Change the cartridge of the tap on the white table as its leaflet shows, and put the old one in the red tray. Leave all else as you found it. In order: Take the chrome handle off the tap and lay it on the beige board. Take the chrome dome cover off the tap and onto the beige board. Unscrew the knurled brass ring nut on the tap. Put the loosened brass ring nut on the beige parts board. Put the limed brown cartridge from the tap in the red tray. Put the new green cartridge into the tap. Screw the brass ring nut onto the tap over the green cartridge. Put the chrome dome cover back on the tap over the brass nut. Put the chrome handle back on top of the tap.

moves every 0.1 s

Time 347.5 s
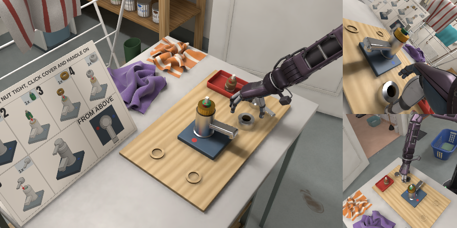C545 R557688441500600500406500533072t513497604i520581605m505582606r492534555l482533550e613591411

R501516498
R500519499
R500517499
R500513499
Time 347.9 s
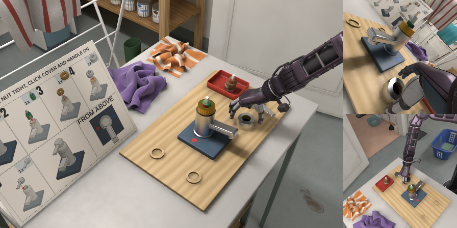C545 R557695441500600500405500533072t513497604i520581605m505582606r492534555l482533550e614597412

R500507498
hold
hold
hold
Rt500513500i500488500m500489500
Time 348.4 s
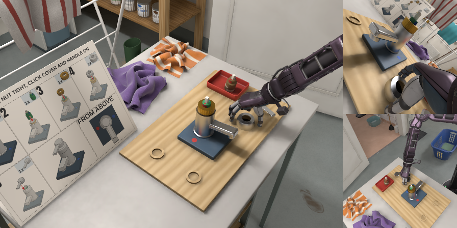C545 R557697441500600500406500533072t513497604i520581605m505582606r492534555l482533550e614599412

hold
Rt500512500i500489500m500489500
Rt500511500i500490500m500489500
Rt500507500i499497500m500498499l500500499
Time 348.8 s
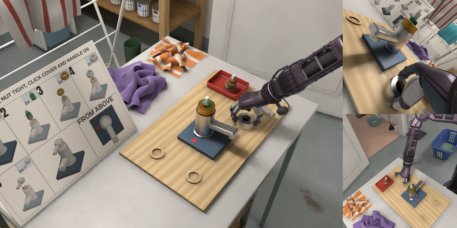C545 R557697441500600500406500533051t513507604i520570606m505571606r492534555l482533550e614599412

Rt501515499i499495500m500495499r500500498l500500498
Rt502523497i499493499m500493498l501500498
Ri499491499r500500497l501500498
R500496499t501522497i499488499m500489498l501501498
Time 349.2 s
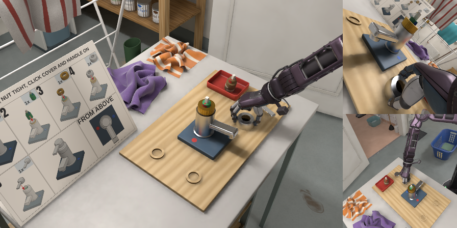C545 R557697441500600500406500533049t513509605i520571605m505571606r492534553l482533548e614599412

R500490498r500500498
R500480498r500500498l500500498
R499471497r500500498l500500498
R496461496
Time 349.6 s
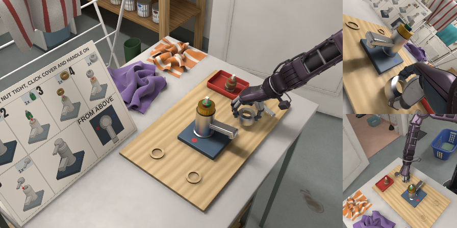C545 R557690441500600500406500533049t512509605i520570606m506571606r492534551l482534546e614593411

R492453495r500500498l500500498
R487447494
R483446492
R479447491r500501498l500501499
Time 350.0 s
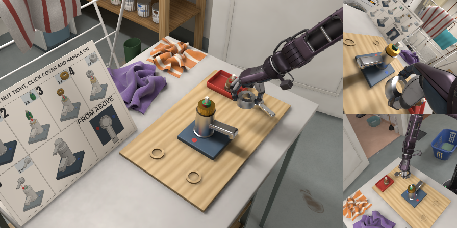C545 R552670439500600500406500533049t512509605i520570606m506571606r492534549l482534544e607574406

R475449491
R471451490
R468454489
R466461487t502522497r499501499
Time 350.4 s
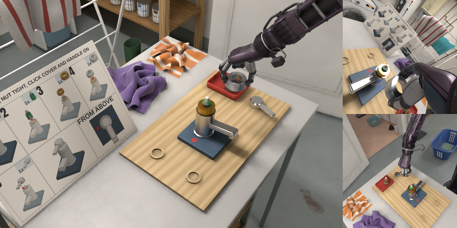C545 R542651436500600500406500533049t512509605i520570606m506571606r492535547l482535543e594557395

R467470487e472484478
R470481489e481493487
R474491491e488499496
R479501493e492505504
